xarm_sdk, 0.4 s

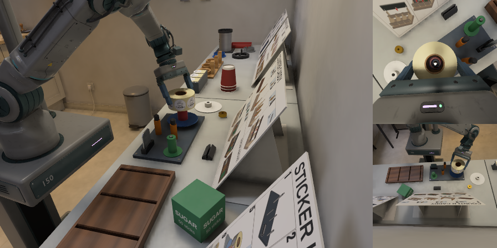R 374 373 876, 41 -20 -89, -43 -91 1, 99. Camera 745 -404 1235, -37 80 -48, 92 38 -6
arm.set_servo_cartesian([374.4, 372.8, 875.8, 179.7, -27.2, -25.0])
arm.set_gripper_position(762)

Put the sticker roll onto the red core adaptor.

arm.set_servo_cartesian([373.8, 372.0, 832.1, 179.7, -27.2, -25.1])
arm.set_gripper_position(684)
